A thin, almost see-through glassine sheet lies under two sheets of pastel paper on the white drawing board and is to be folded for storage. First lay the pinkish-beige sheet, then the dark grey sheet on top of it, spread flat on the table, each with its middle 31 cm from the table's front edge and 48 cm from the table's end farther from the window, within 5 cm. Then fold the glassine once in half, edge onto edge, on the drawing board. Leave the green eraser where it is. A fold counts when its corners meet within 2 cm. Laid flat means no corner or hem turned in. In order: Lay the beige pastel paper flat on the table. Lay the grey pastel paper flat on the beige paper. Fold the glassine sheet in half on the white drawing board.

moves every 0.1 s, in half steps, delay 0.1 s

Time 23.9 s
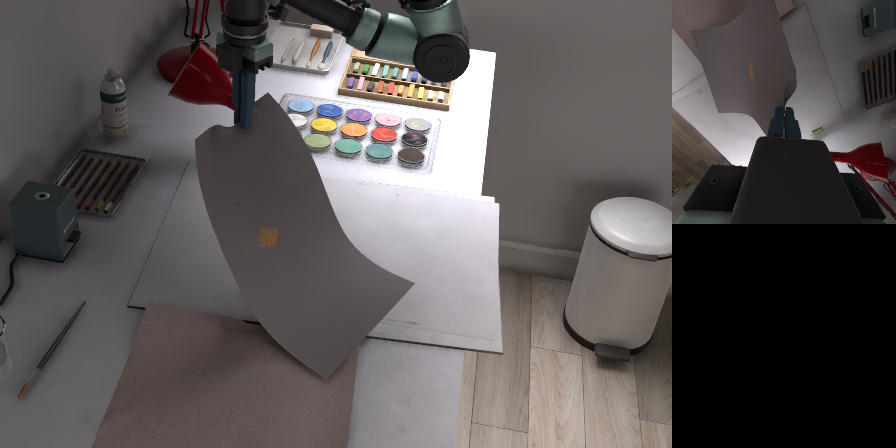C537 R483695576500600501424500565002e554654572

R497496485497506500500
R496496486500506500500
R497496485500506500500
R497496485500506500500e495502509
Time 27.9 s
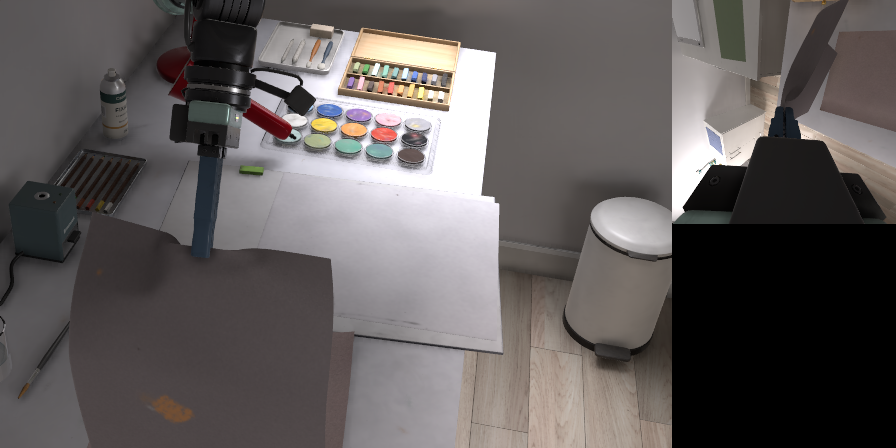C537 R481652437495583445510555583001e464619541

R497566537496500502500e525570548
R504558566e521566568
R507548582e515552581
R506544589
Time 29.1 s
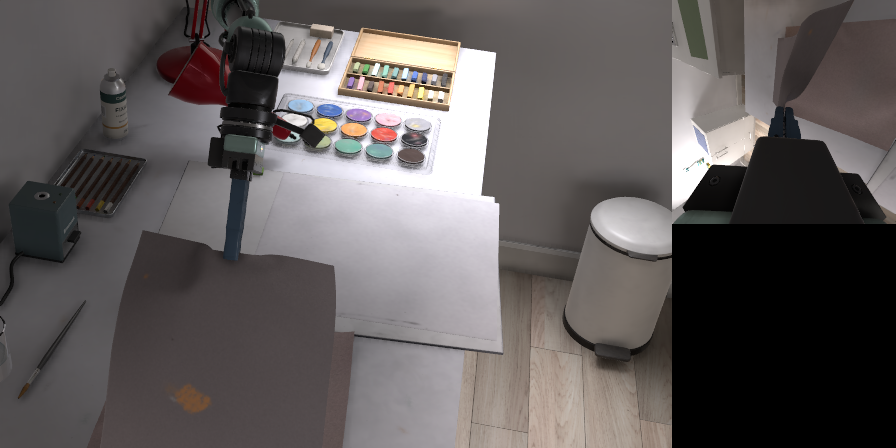C537 R486689485494581442509558581002e479640594

R506576579e523476569
R506580576e523476559
R506580573
R506578568
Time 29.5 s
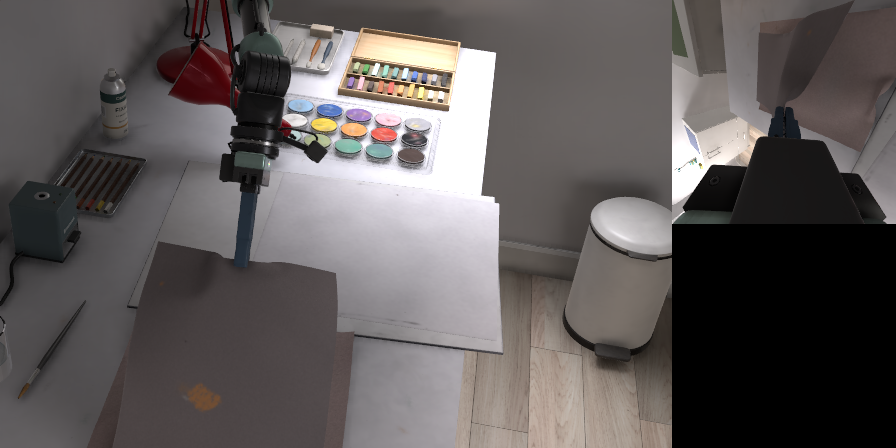C537 R488706502494581442509558581002e484635610

R507578563
R505578559e522496521
R505578556e518500513
R506578552
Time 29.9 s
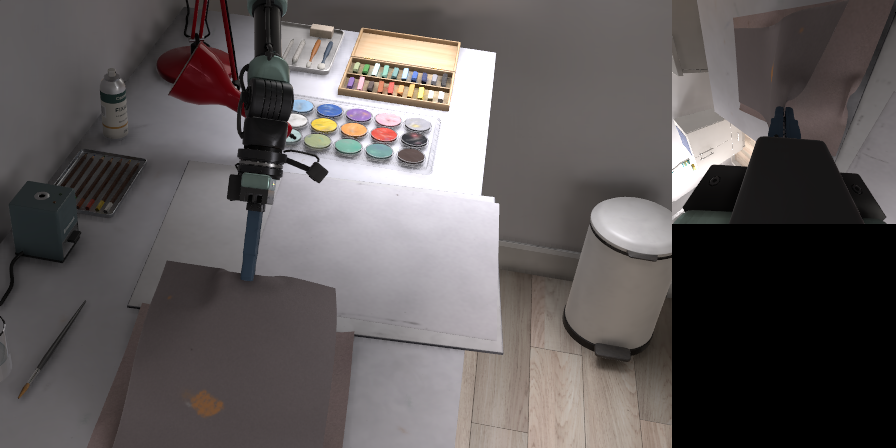C537 R489724516494582442509558581002e491633617

R504576545
R503568534
R502562525
R502558520
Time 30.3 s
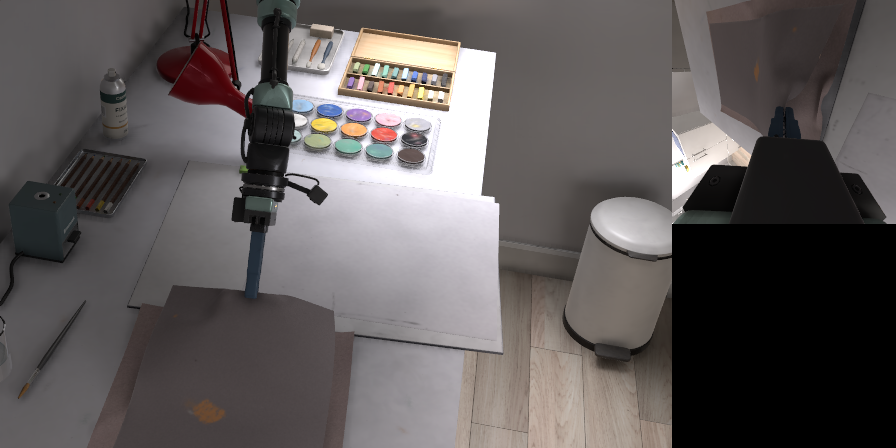C537 R491739525494581442509558581002e496636617

R502558520
R501560517
R501556514
R502548513
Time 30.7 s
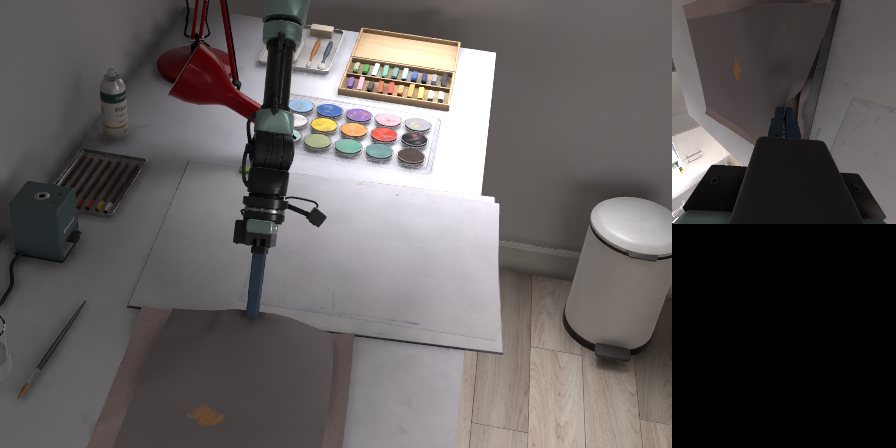C537 R491753528494581442509558581002e499641613

R501536511
R500518506
R499506504503500500500
hold
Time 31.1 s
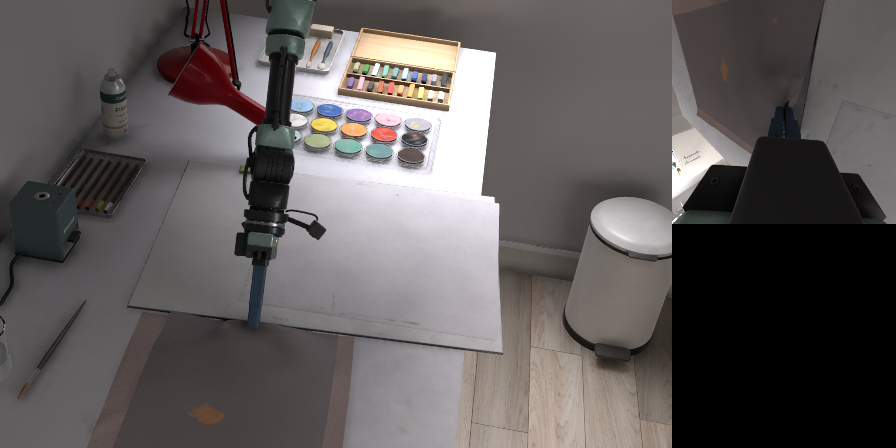C537 R491759530494581442509558581002e501645609

hold
R499500502500500500520
hold
R500500500
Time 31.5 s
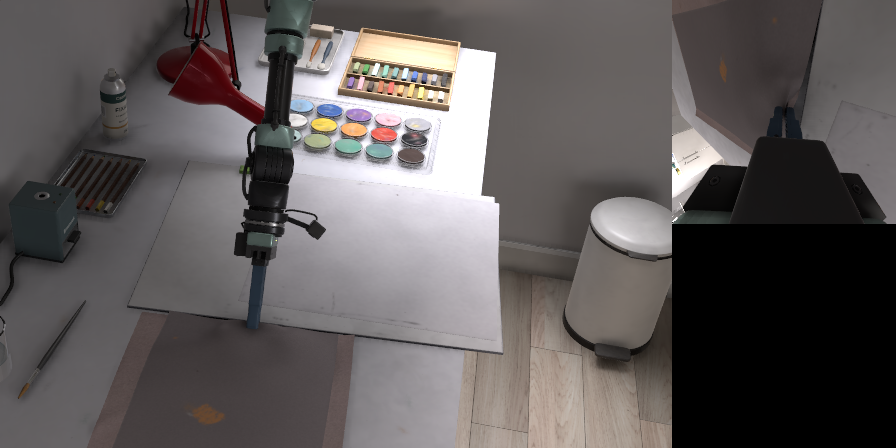C537 R491759530494582443509558581011e501645609

R500496500
R500480506
R500462513
R503448518501504498500
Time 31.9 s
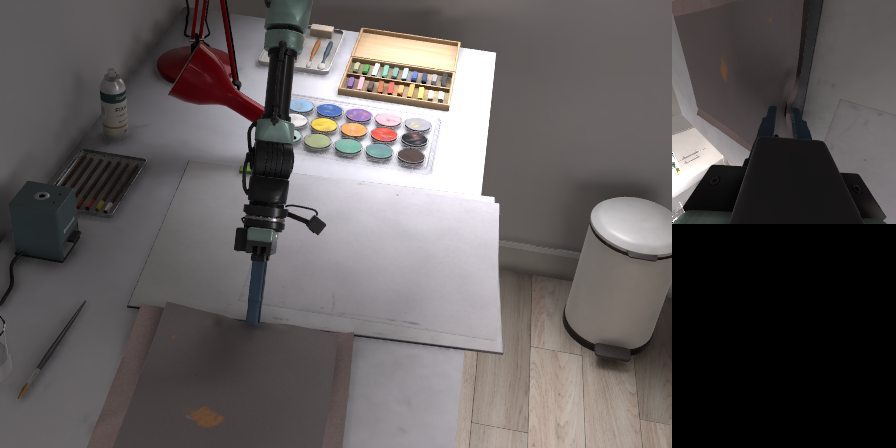C537 R491756531494582443509558581022e500643611

R506442526503508497500
R513446540505518494500e526460556
R520452554508530491500e547462556
R529462564510534488500e567464554
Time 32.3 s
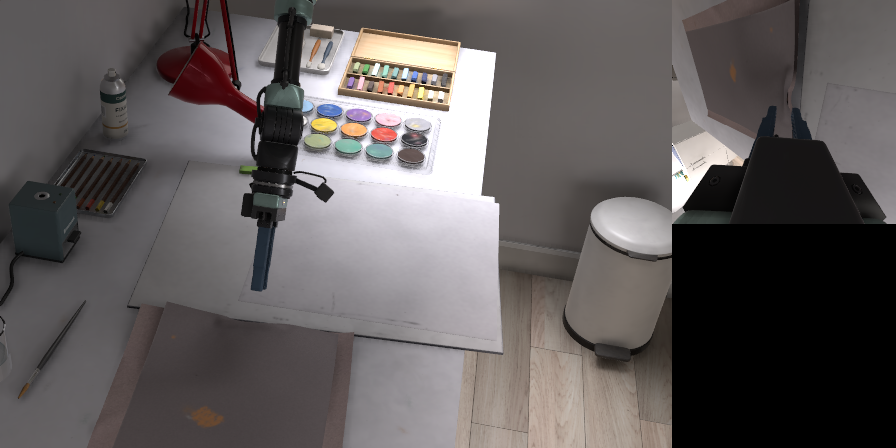C537 R493744539491584446520554582022e503635622

R536472572509534487500e576464549
R543482579509534487500e583462541
R546488581509532489500e582460533
R538494564506524492500e564470520
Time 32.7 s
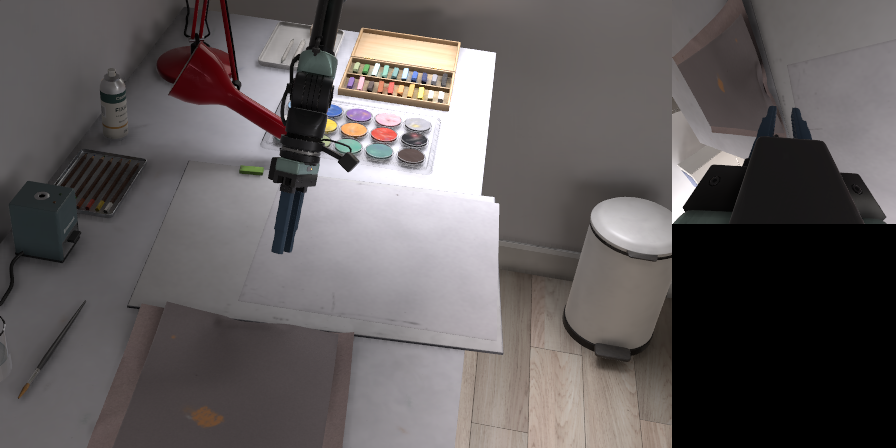C537 R502738555487589456546545577022e520627632

R528498542505516494500e555482510
R521500534505512494500e571490500
R520500532504512495500e608494484
R521500534504512495500e630498464
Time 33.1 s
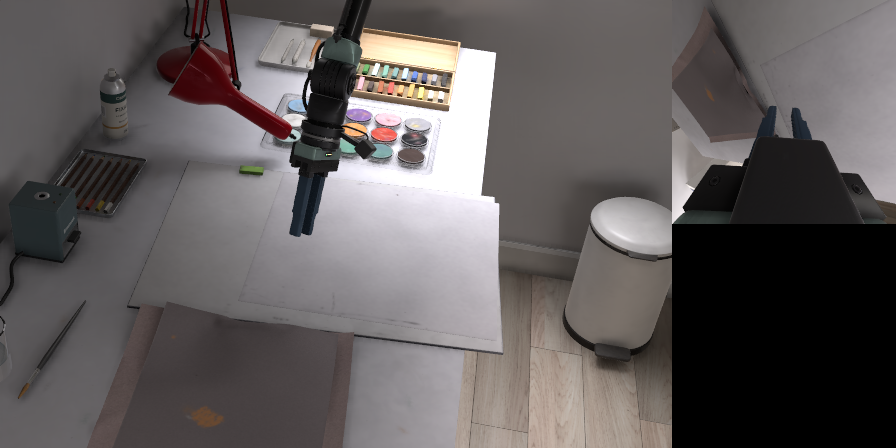C537 R508737565485591461557540572022e535622635

R526498535504512495500e641500442
R530496536504514495500e641502418
R533496538505516494500e628500402
R535496543505518494500e604500396
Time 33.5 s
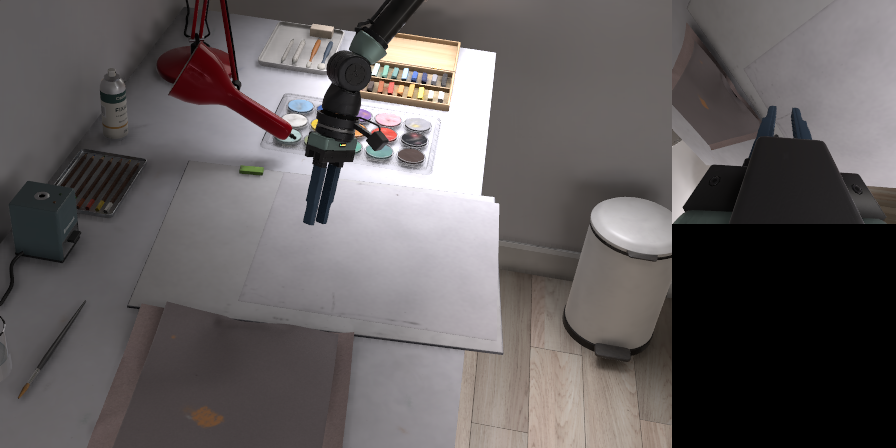C537 R514737573485593465567536566022e565622622

R541492548506522492500e594500380
R550488553509526489500e582500363
R555480549509528489505e563500349
R559470542508528491500e542500342
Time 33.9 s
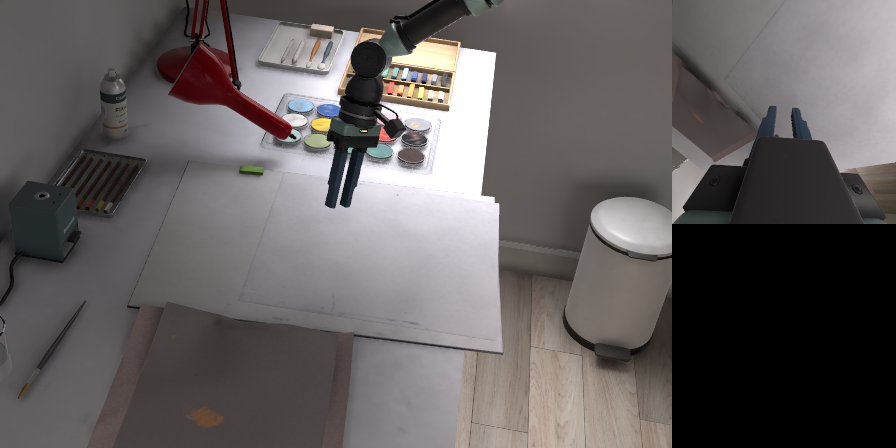C537 R524734583486595473579528554022e585622596

R564462536508526491512e522500341
R572454527509526489500e499500337
R577448518508526488507e478500340
R582442509508526488500e458500349
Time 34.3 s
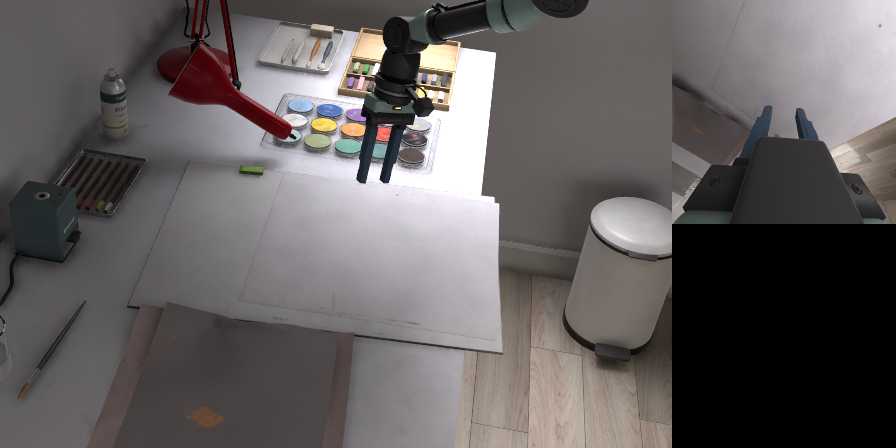C537 R539725590488597481590519538040e590621561

R584436500508528491506e443498360
R586434494508526491500e433498378
R586434489508526488507e429498401
R584434485508526488500e433498422
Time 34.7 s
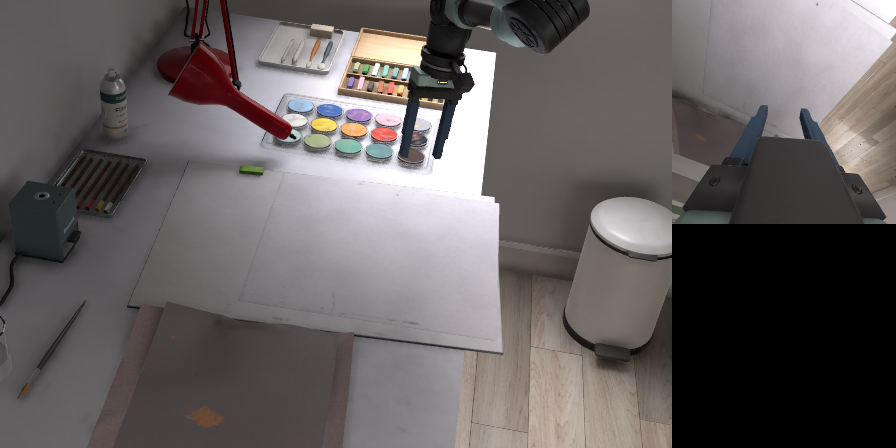C537 R558711589492599488597511520053e578620530

R584432485508524491507e432506437
R584432485508524491500e430520456
R583434486506526490506e433534474
R581434488506526490500e443544496
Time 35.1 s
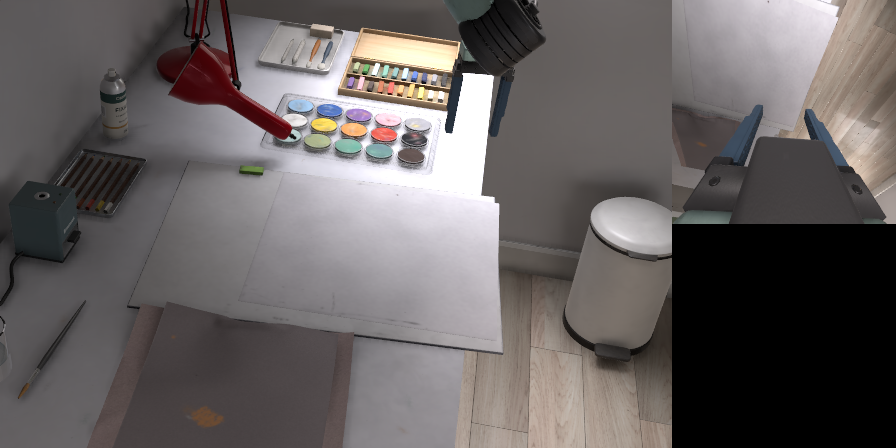C537 R576695585497600495600503502067e563622516

R577438489508524491500e457548513
R562454495506518492500e481532516
R543470499502512494500e504512511
R523484501501506496500
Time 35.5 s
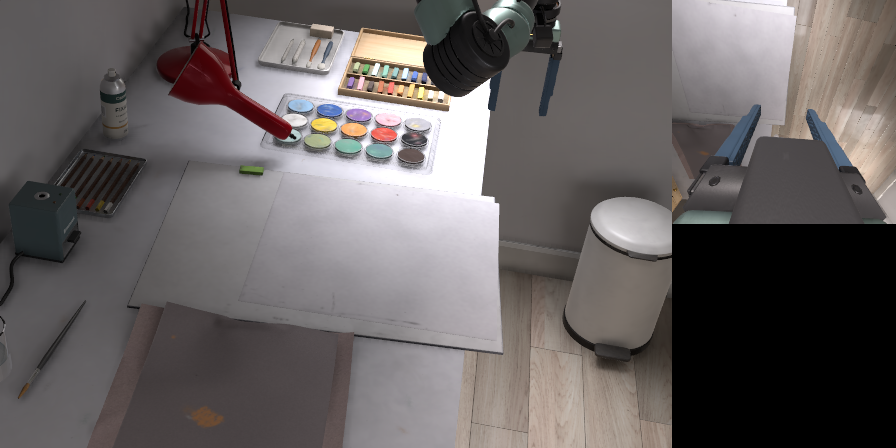C537 R590684582502600499599498486067e553630517

R507496501501502498503
hold
hold
hold
hold
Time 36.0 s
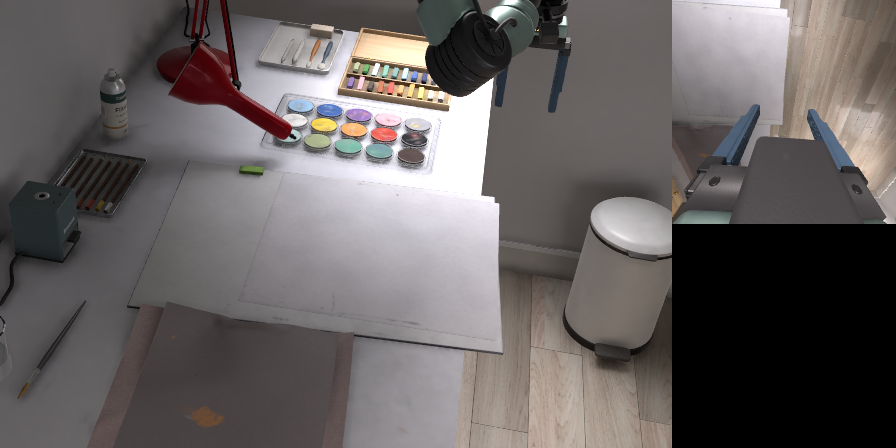C537 R592682582503600500599497484070e554630517

R499502502
R500508500e502510501
R500518500e502520501
R500528500e502528501
R500536500e502536501
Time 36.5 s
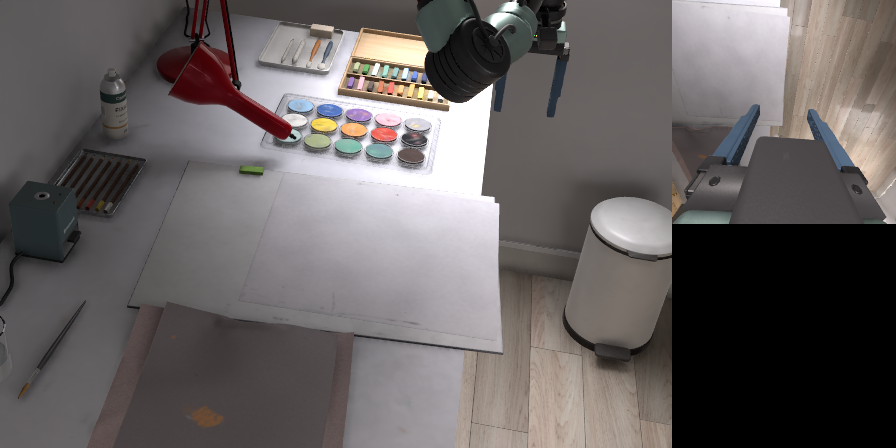C537 R592685582503600500599497484070e554633517

R500544500e502542501
R500550500e499546502
R500552500e499546502
R500548500e499544502
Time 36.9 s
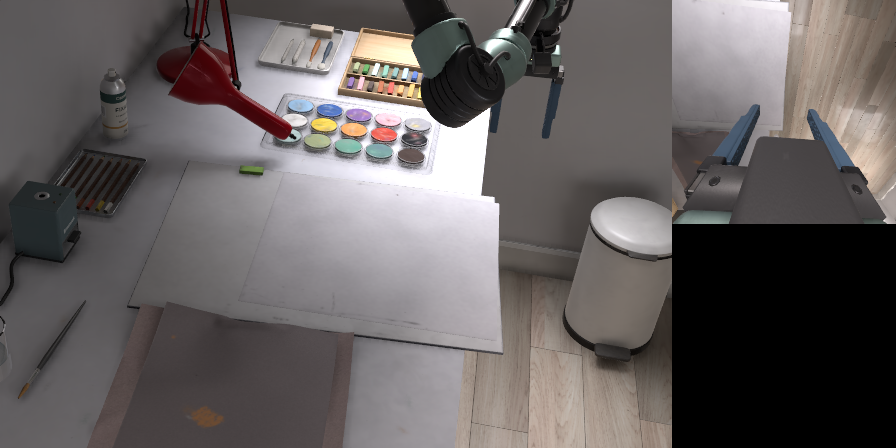C537 R592696582503600500599497484070e554641517

R500544500e500542500
R500542500e502542501
R500542500e502544501
R500542500e502544501
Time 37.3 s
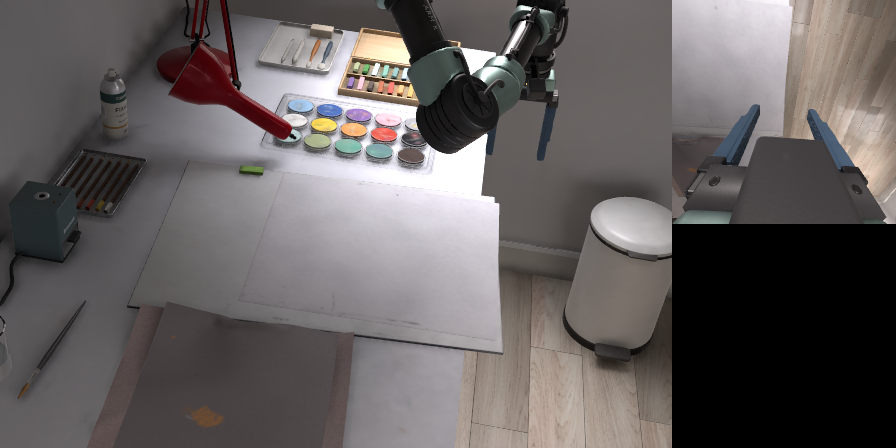C537 R592706582503600500599497484070e554651517

R499544502e502544501
R500544500e502544501
R500546500e499544502
R500542500e499542502
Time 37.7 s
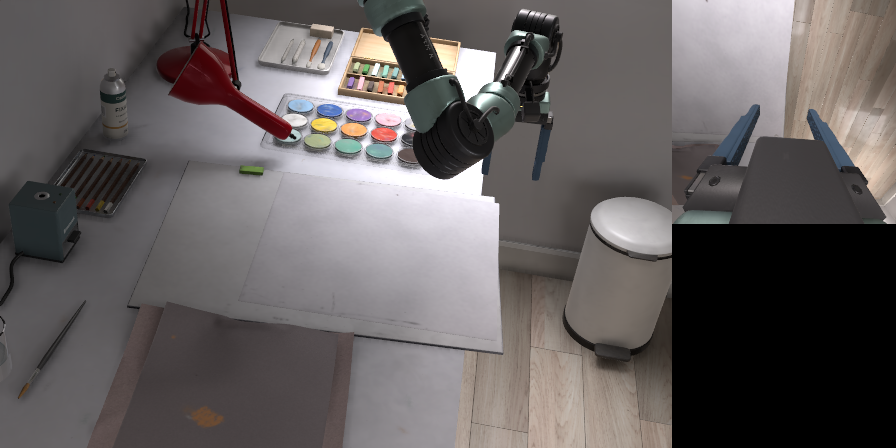C537 R592716582503600500599497484070e554661517

R500538500e502540501
R500542500e502542501
R500544500e502542501
R500540500e502542501
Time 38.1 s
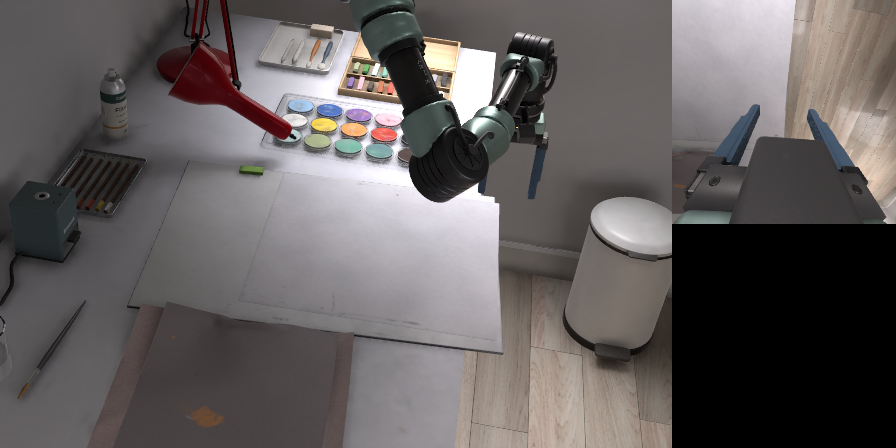C537 R592725582503600500599497484070e554670517

R500542500e500542500
R500542500e500542500
R500542500e500542500
R500542500e500542500
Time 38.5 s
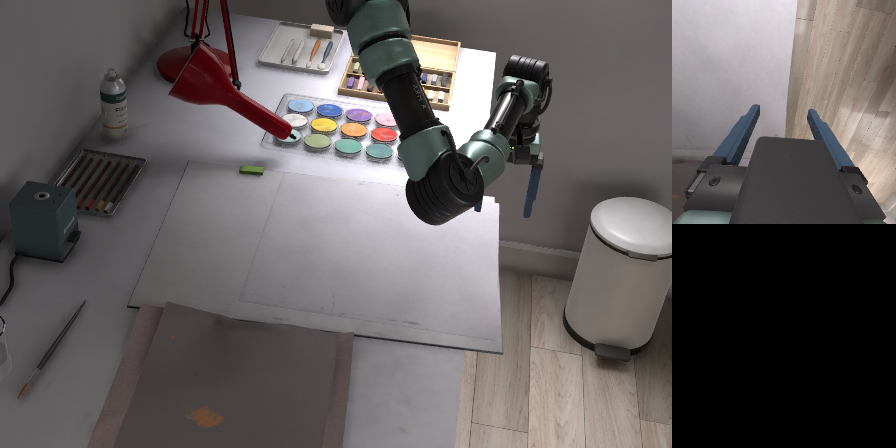C537 R592734582503600500599497484070e554680517

R500540500e502542501
R500532500e503540500
R500522500e504532501
R500512500e502518501
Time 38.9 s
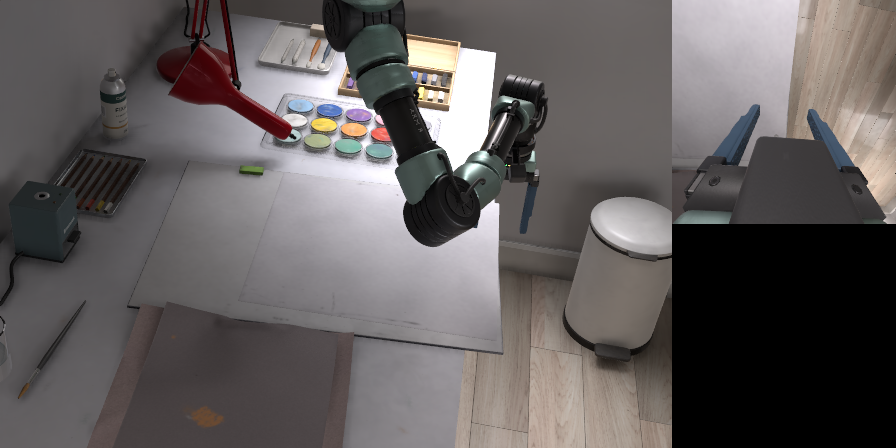C537 R592742582503600500599497484070e554689517

hold
hold
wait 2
R500520500
R500538500
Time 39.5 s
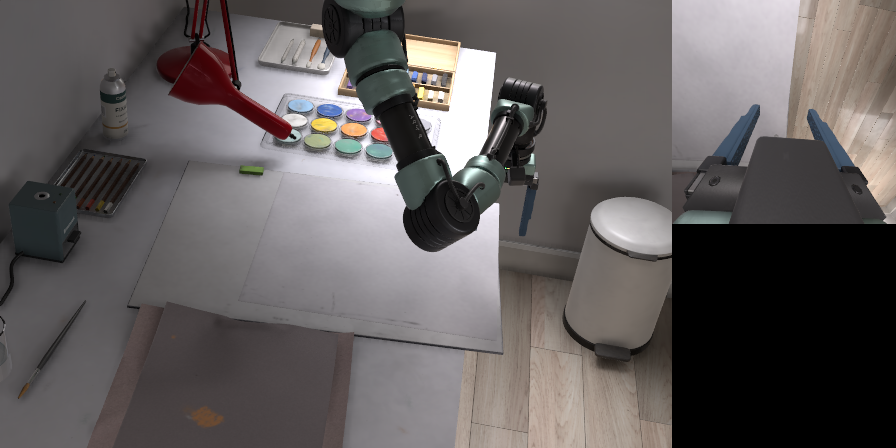C537 R592743582503600500599497484070e554691517

R500554500
R500562497
R500552497
R500536500
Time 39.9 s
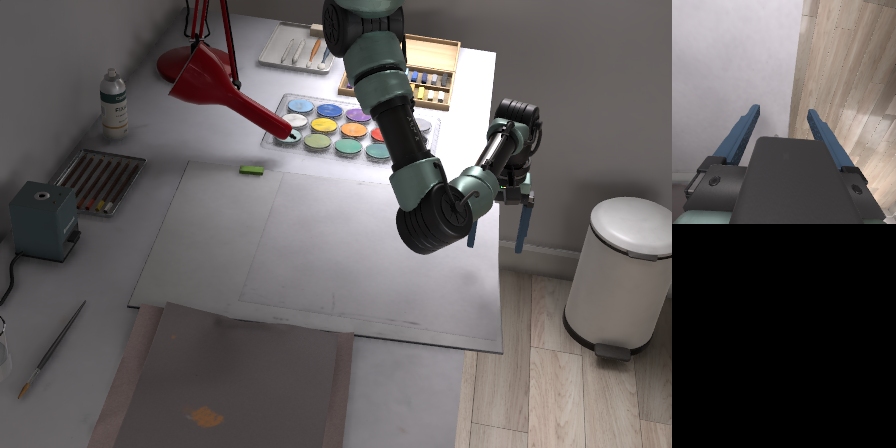C537 R592754582503600500599497484070e552693518

R499528502
R503522500
R514512502500498500500
R527506502500496500500
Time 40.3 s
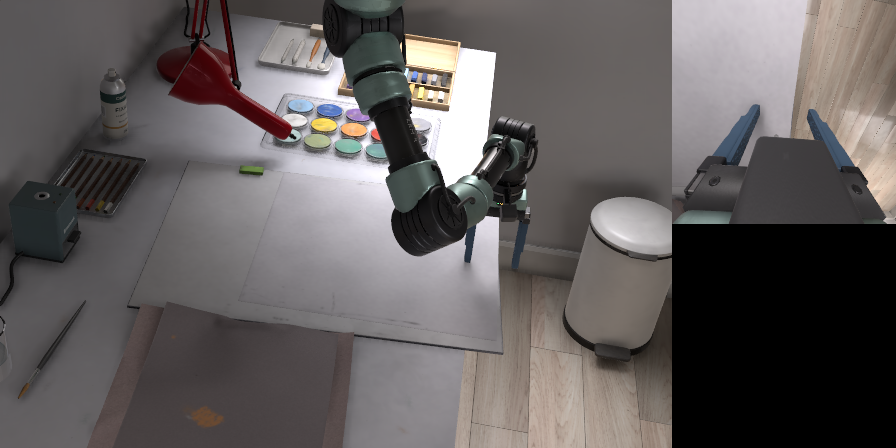C537 R592760582503600500599497484070e551694518

R533506499498494499500
R530506499498494499500
R520506498
hold
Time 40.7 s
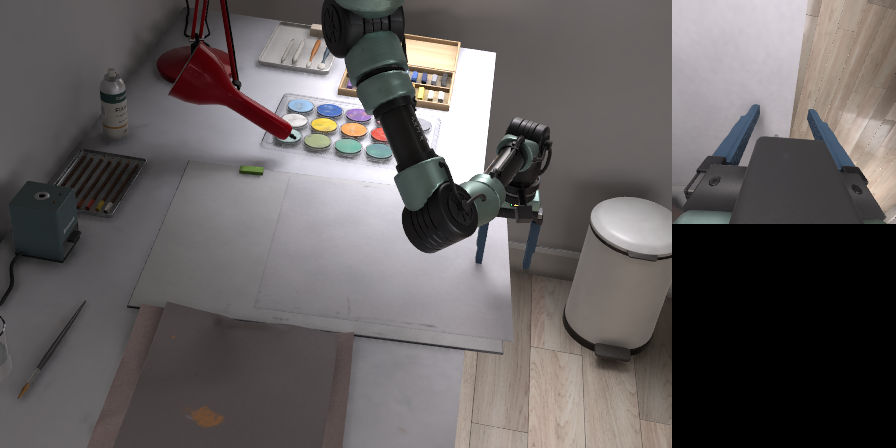C537 R598760582502600500599498488071e555693520

hold
hold
R500510500501500511500
R496514499502500525500
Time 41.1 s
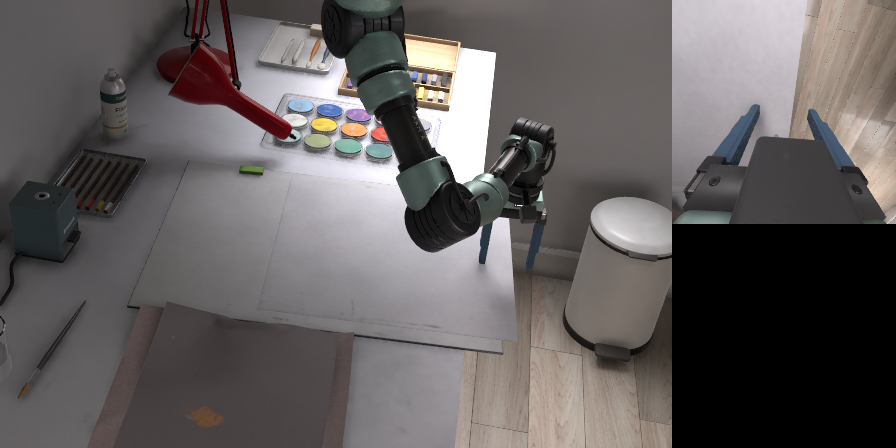C537 R599761582501600500599499489070e555693520

R494516500503500534500
R492516501503500537500
R492514501503500537500
R492510501503500537500
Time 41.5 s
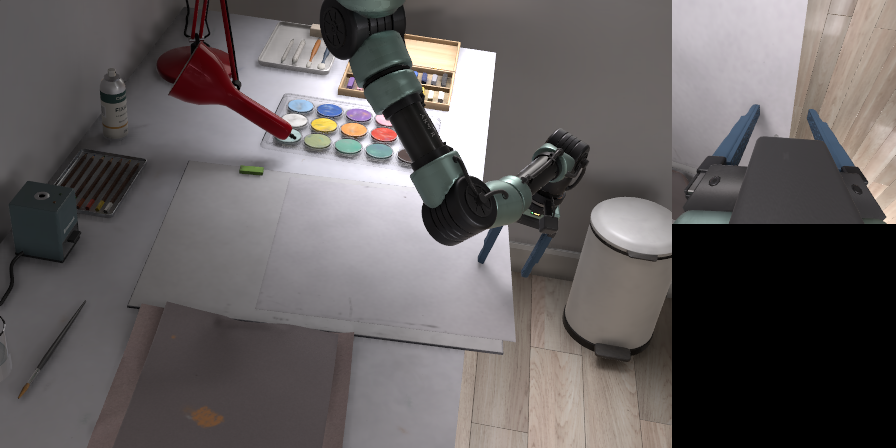C537 R597763582474597503596526489070e562694525

R492508501503500537500
R493506502504500535497
R495506503504500535500
R496508502503498537497
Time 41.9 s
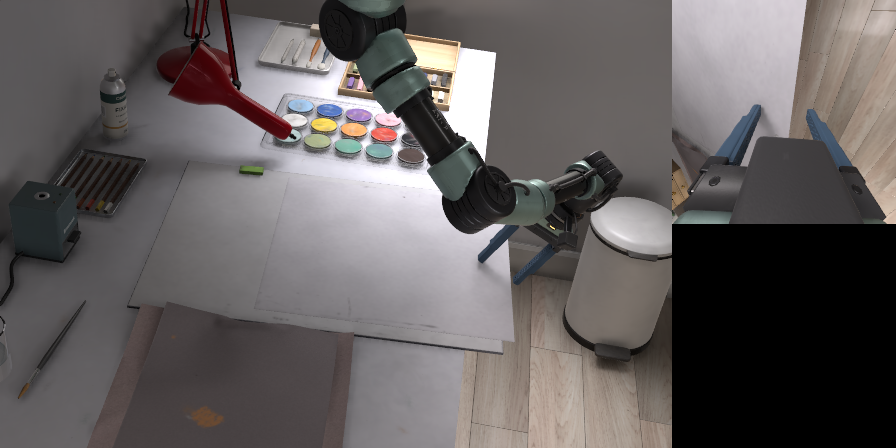C537 R596765582448585506585552490067e570694533

R496504499503498537500
R494498500503500534496
R492486501503502531500
R492478501501500524483
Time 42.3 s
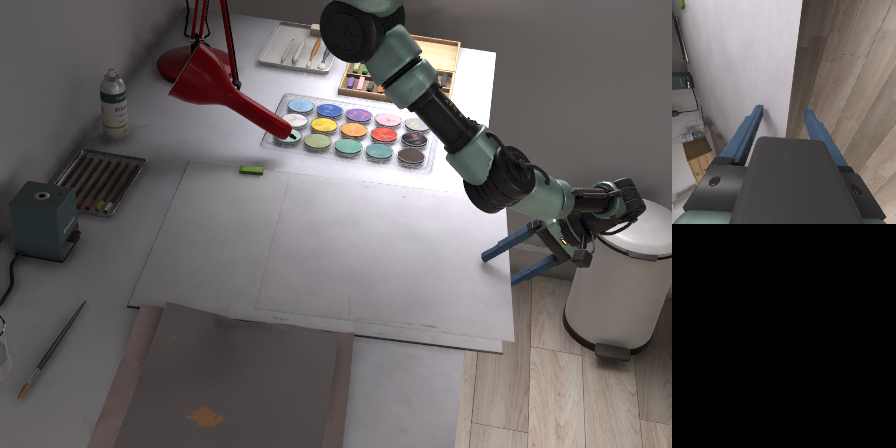C537 R595765583427568508568573492060e578692545

R500476500501500511500
R511480499500500503472
R515484497
R514490499
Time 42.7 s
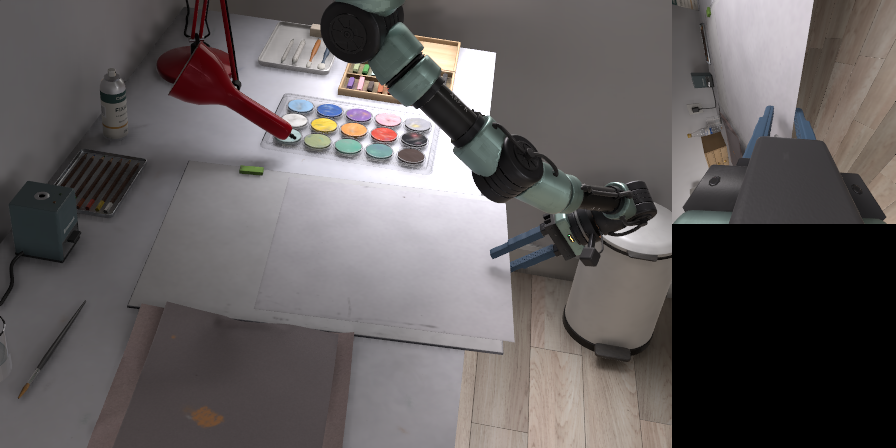C537 R595760583422562508561579493022e582691549

R508494499
hold
hold
R500500500500500500481
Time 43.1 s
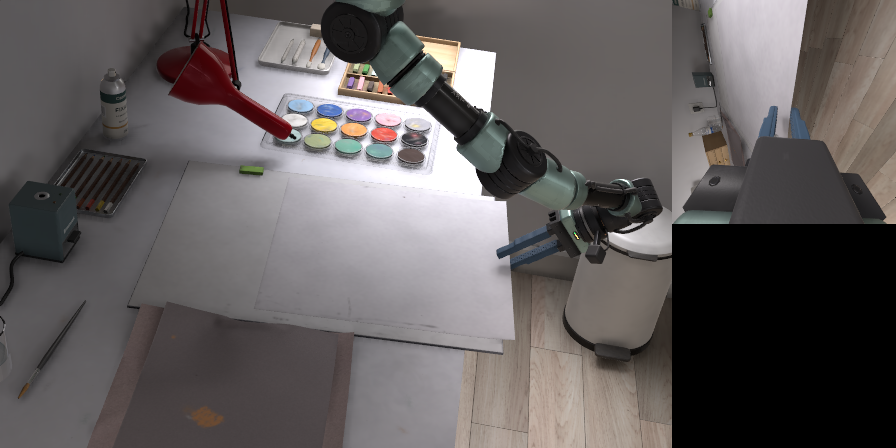C537 R597759582422562508561579493018e583689550

hold
hold
hold
hold
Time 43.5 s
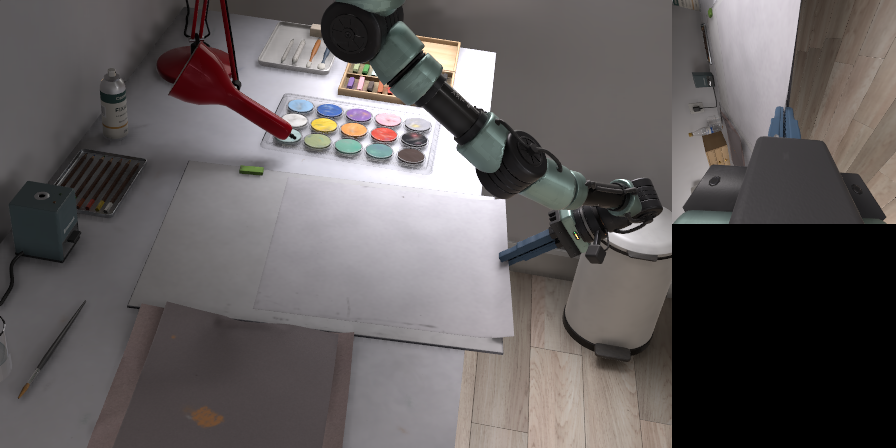C537 R597759582422562508561579493001e583689550

hold
R496494499499500486500
R492486501498500472500
R489480501497500466500
R489478501497500466500
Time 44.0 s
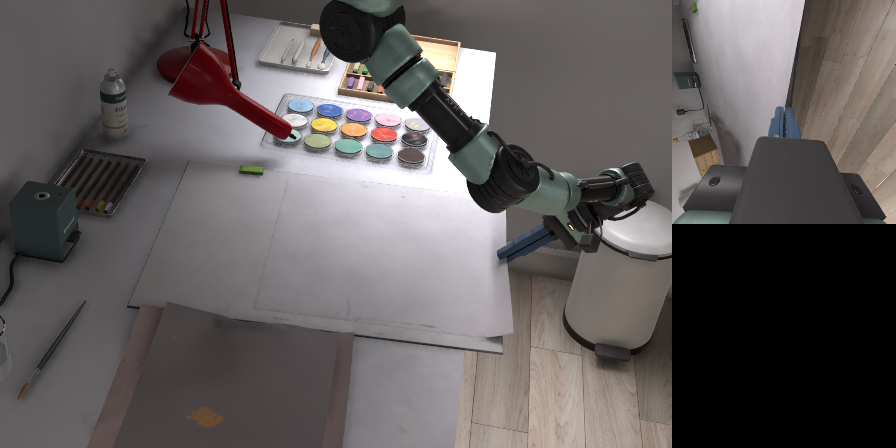C537 R596757582431572507572569492001e579690542

R490476502499500465500
R487476502499500465500
R483472501497500469500
R479466503498500472500
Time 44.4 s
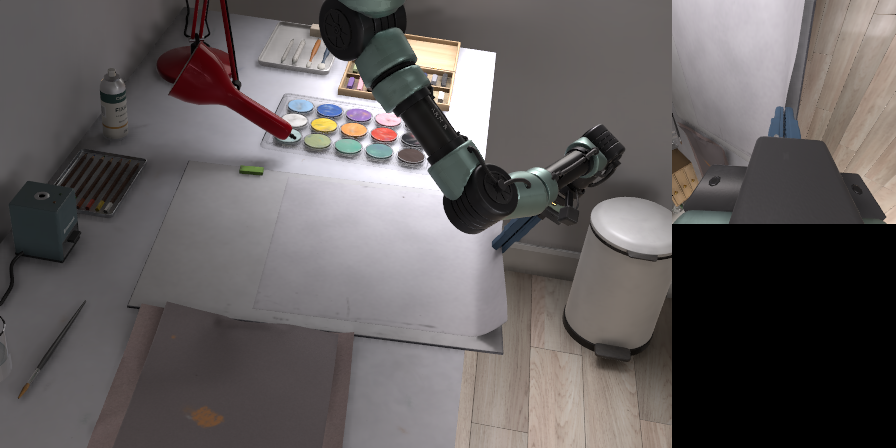C537 R593752583453588505588547490001e569691529

R471456504496500473500e463502469
R463448503496500473500
R465452504498500477500
R472464502499498483500
